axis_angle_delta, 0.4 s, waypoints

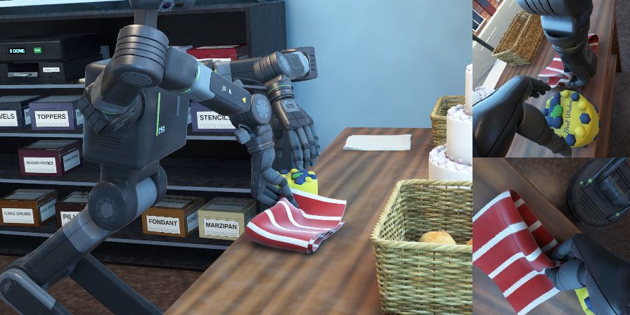R 486 -214 845, 79 5 -62, -62 -3 -79, 0, tips 15 46 122, 22 55 127, 4 53 125, -13 47 121, -28 49 109. L 446 -85 915, 0 0 -100, -67 74 0, 96, tips 15 13 123, 21 -106 124, 4 -107 126, -12 -107 122, -28 -104 102. Camera 900 -1663 1315, -34 91 -23, 94 33 -6

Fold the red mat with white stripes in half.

right position: 0.1 0.1 0.1; rotation: -0.74 0.17 0.65 0.1; thumb: 0.4 2.0 -1.1; index: -0.2 -1.6 -0.7; middle: 0.1 -0.2 -0.2; ring: -0.1 0.9 0.2; little: -0.2 0.8 0.2
left position: 0.0 0.0 0.0; thumb: 0.0 0.0 0.0; index: 0.0 0.0 0.0; middle: 0.0 0.0 0.0; ring: 0.0 0.0 0.0; little: 0.0 0.0 0.0
